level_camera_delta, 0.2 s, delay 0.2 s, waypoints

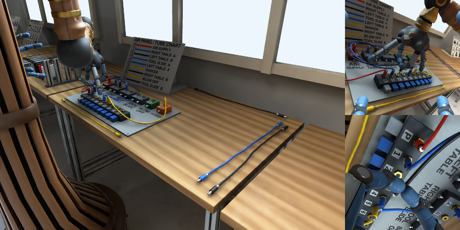R -399 403 1164, 0 100 0, 86 0 51, 0, tips 0 -8 164, 130 0 171, 0 10 164, -121 0 175. L -665 261 1172, 98 -2 19, 5 -95 -32, 195, tips 0 110 179, 110 0 179, 0 -109 179, -109 0 179. Camera 505, 0 44 90, 100 0 0

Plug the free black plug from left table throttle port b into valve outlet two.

R500500500500500500501t500505496i503500498m500492495r500500499 L501500500500499500500t500501500i500500501m500500500r499500500
